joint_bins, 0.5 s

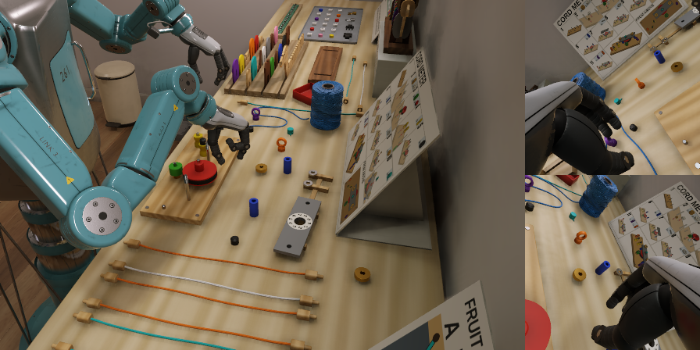R joints 34 28 -44 123 19 -90 39, 446 -107 108, 0 0 -100, 97 26 0, 16, tips 15 25 124, 15 69 126, 7 43 74. L joints 31 41 -29 135 36 -92 34, 425 188 163, 0 -1 -100, -96 29 0, 32, tips 15 -23 124, 22 -70 125, 4 -71 125. Torso joints 326. Base. Camera 376 -909 643, 14 79 -59, 98 -18 -1

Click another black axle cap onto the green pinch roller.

100 179 159 140 159 165 112 42 128 128 128 128 128 128 128 128 128 128 128 128 128 128 128 128 86 128 128 128 128 128 128 128 128 128 128 128 128 128
